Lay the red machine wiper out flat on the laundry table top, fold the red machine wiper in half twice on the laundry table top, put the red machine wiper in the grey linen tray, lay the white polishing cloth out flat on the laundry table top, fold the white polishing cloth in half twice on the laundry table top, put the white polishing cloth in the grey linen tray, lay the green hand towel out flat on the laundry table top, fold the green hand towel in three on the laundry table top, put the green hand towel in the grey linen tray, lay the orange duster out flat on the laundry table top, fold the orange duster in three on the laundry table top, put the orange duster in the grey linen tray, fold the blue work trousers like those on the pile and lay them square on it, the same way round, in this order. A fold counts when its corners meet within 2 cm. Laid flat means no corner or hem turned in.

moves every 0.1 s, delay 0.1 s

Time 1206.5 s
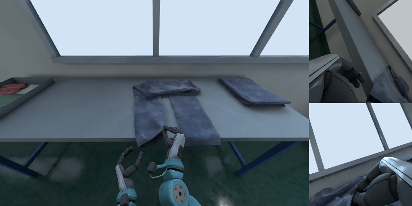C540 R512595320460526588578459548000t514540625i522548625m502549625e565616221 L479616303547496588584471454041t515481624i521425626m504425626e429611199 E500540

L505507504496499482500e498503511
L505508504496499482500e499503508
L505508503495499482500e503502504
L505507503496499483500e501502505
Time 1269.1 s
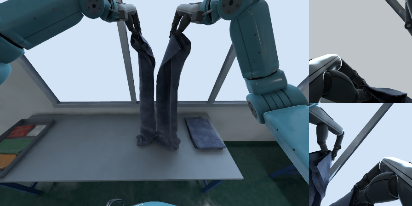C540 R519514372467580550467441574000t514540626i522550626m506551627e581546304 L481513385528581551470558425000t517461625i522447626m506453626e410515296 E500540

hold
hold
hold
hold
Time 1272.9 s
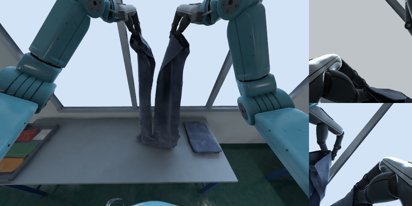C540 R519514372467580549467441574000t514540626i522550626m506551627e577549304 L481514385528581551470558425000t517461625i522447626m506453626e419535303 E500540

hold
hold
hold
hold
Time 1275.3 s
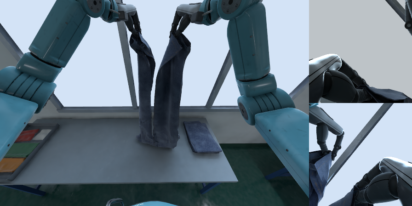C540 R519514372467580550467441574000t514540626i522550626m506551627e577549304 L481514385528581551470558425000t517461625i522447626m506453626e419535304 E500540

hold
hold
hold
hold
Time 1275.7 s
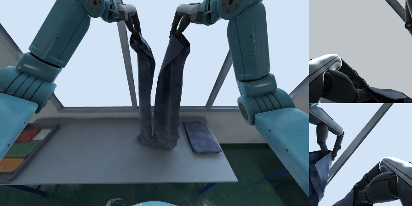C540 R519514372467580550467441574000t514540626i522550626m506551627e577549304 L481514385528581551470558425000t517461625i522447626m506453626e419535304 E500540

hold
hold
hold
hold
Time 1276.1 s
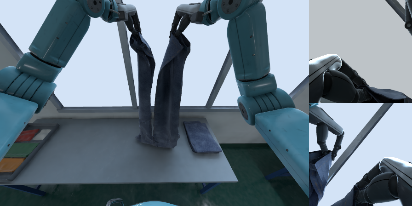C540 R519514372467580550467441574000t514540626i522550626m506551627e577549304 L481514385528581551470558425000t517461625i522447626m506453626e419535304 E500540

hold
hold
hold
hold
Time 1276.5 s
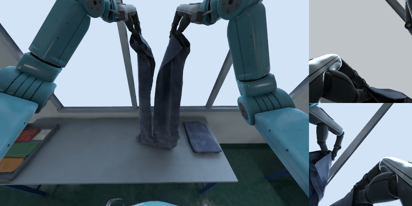C540 R519514372467580550467441574000t514540626i522550626m506551627e577549304 L481514385528581551470558425000t517461625i522447626m506453626e419535304 E500540

hold
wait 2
R497484494 L502484499502501499500
R495468488501501501500 L504469498504501498500
R494459485503501502500 L504461498505501498500
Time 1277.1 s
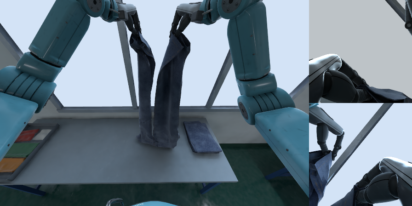C540 R518510371467580550467441573000t514540626i522550626m506551627e575544305 L482510385529580553469560426000t517461625i522447626m506453626e421532303 E500540

R494460485503502501500 L503462498505501498500
R493461485502502501500 L503461499505501498500
R492461485502501501500e498465497 L503462500505501498500
R492461486502501501500e500464495 L503462500505501498500
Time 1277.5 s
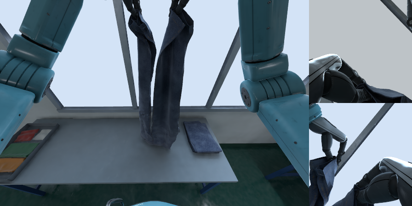C540 R516496366467578553470438572000t514540626i522550626m506551627e572536306 L483496386531576557470565430000t517461625i522447626m506453626e425525304 E500540

R495463487502501501500e499466494 L504464498505502498500
R496476490e499479496 L503475497504501498500
R499491495
hold
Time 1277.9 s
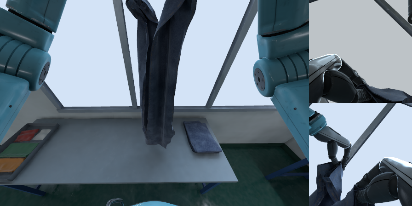C540 R513482361466577555471436571000t514540626i522550626m506551627e572522304 L485482386535572561471570435000t517461625i522447626m506453626e429517302 E500540

hold
hold
R500499499
hold
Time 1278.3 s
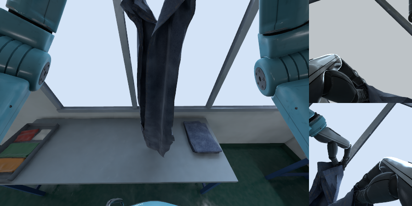C540 R513482361466577555471436571000t514540626i522550626m506551627e572522303 L484482386535572561471570435000t517461625i522447626m506453626e429517302 E500540

hold
L500499500
hold
hold
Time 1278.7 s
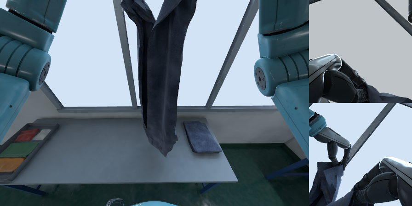C540 R513482361466576555471436571000t514540626i522550626m506551627e572522304 L484482386534571561471570435000t517461625i522447626m506453626e429517302 E500540

hold
hold
hold
hold
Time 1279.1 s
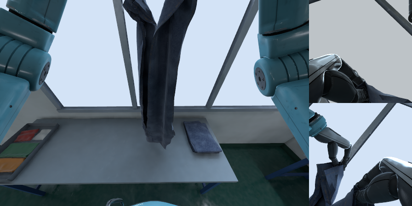C540 R513482361466577555471436571000t514540626i522550626m506551627e572522304 L485482386535571561471570435000t517461625i522447626m506453626e429517302 E500540

hold
hold
hold
hold
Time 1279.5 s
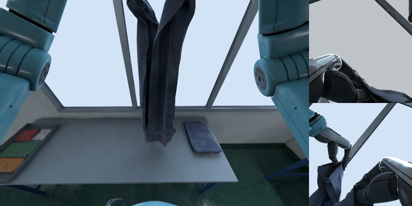C540 R513482361466577555471436571000t514540626i522550626m506551627e572522303 L485482386535571561471570435000t517461625i522447626m506453626e429517302 E500540

hold
hold
hold
hold
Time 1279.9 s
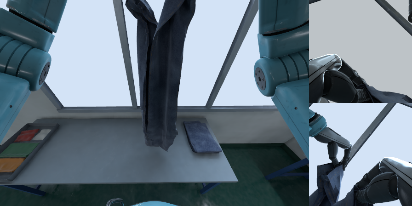C540 R513482361466577555471436571000t514540626i522550626m506551627e572522304 L485482386535571561471570435000t517461625i522447626m506453626e429517302 E500540

hold
hold
hold
hold
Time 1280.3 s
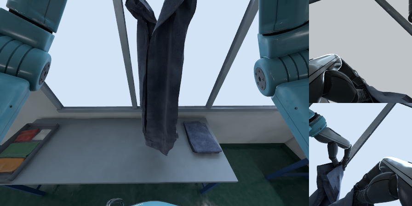C540 R513482361466577555471436571000t514540626i522550626m506551627e572522304 L485482386535571561471570435000t517461625i522447626m506453626e429517302 E500540

hold
hold
hold
hold
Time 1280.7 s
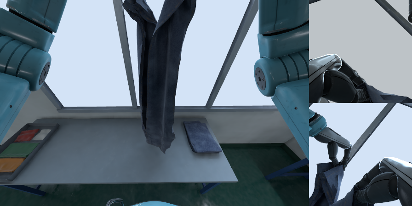C540 R513482361466577555471436571000t514540626i522550626m506551627e572522303 L485482386535571561471570435000t517461625i522447626m506453626e429517302 E500540

hold
hold
hold
hold
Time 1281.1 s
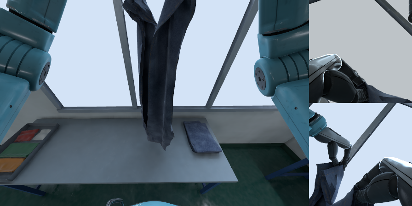C540 R513482361466577555471436571000t514540626i522550626m506551627e572522304 L485482386535571561471570435000t517461625i522447626m506453626e429517302 E500540

hold
hold
hold
hold
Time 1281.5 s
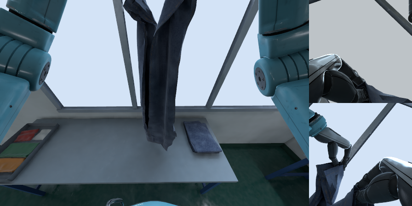C540 R513482361466577555471436571000t514540626i522550626m506551627e572522303 L485482386535571561471570435000t517461625i522447626m506453626e429517302 E500540

hold
hold
hold
hold
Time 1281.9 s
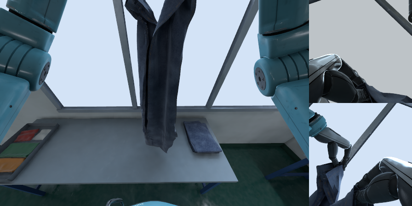C540 R513482361466577555471436571000t514540626i522550626m506551627e572522304 L485482386535571561471570435000t517461625i522447626m506453626e429517302 E500540

hold
hold
hold
hold
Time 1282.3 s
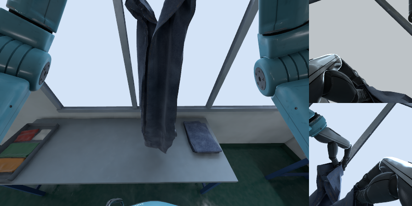C540 R513482361466577555471436571000t514540626i522550626m506551627e572522304 L485482386535571561471570435000t517461625i522447626m506453626e429517302 E500540

hold
hold
hold
hold
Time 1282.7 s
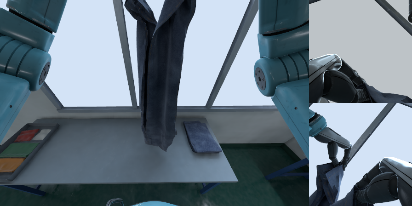C540 R513482361466577555471436571000t514540626i522550626m506551627e572522304 L485482386535571561471570435000t517461625i522447626m506453626e429517302 E500540

hold
hold
hold
hold
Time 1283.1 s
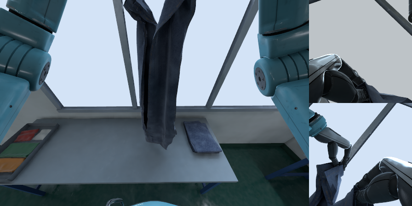C540 R513482361466577555471436571000t514540626i522550626m506551627e572522303 L485482386535571561471570435000t517461625i522447626m506453626e429517302 E500540

hold
hold
hold
hold
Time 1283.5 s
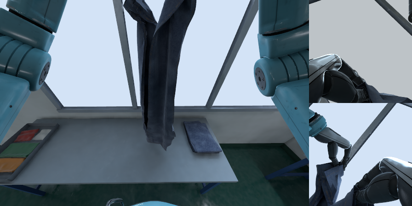C540 R513482361466577555471436571000t514540626i522550626m506551627e572522303 L485482386535571561471570435000t517461625i522447626m506453626e429517302 E500540

hold
hold
hold
hold
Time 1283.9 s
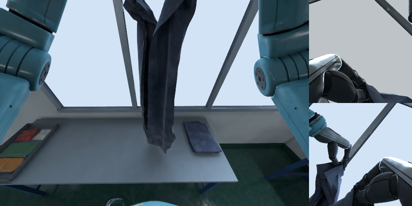C540 R513482361466577555471436571000t514540626i522550626m506551627e572522304 L485482386535571561471570435000t517461625i522447626m506453626e429517302 E500540

hold
hold
hold
hold
